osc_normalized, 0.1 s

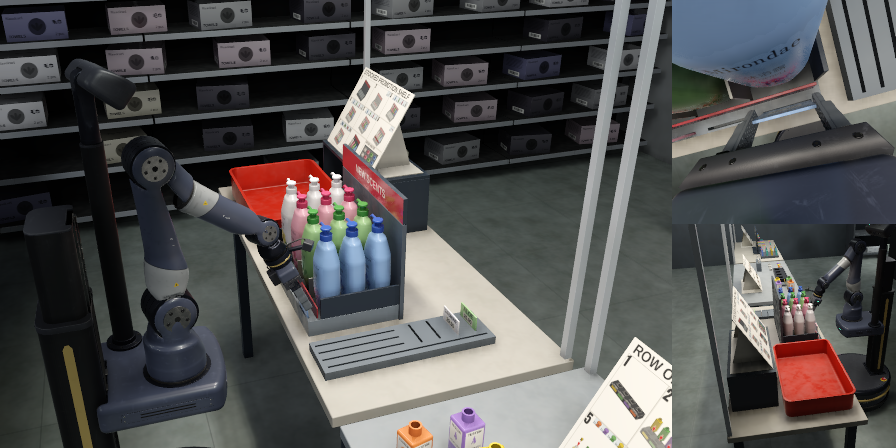R 395 48 865, 42 -2 -91, 1 -100 3, 79. Base. Camera 19 -1450 1799, 27 86 -43, 95 -30 -1

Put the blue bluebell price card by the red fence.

[0.001, -0.002, -0.014, 0.008, 0.021, 0.000, -0.21, 0.000, 0.000, 0.000]
